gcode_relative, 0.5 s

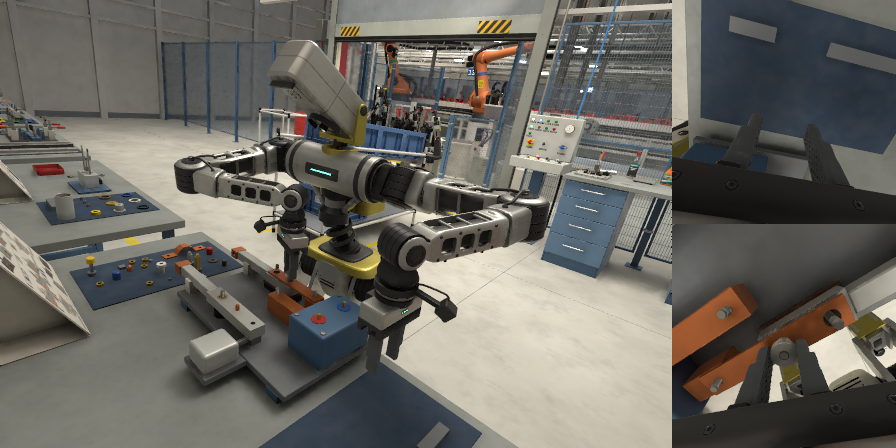R 221 17 115, -1 1 -100, -41 -91 0, 26. L 389 414 168, 0 0 -100, 100 -9 0, 45. Base. Camera 865 646 588, -75 -57 -34, -63 77 10

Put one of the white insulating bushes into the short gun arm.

T1 G91 G1 X-1.7 Y2.8 Z-0.9 A-0.2 B-0.3 C12.3 S16.4
